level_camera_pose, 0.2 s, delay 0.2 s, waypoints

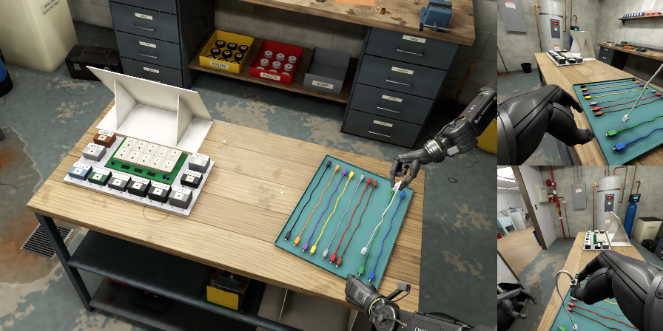R 440 894 754, -33 71 -63, -88 0 47, 2, tips 11 28 105, 13 49 105, 6 37 55, -9 36 48, -18 34 44. L 356 1088 570, 33 71 62, 88 0 -47, 21, tips 13 -16 104, 12 -63 106, 5 -36 62, -8 -34 55, -18 -33 50. Base. Camera 1214, 3 74 67, 100 -5 0
R610723439467571437412500547002t500500500i500500500m500500500r500500500l500500500 L589772393533571562588500453021t500500500i500500500m500500500r500500500l500500500 B500500500

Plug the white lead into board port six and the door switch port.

R610723439467571438412500547000t502507498i501493498m500501499r500500499 Li500501500m500499499l500500499 B500500499
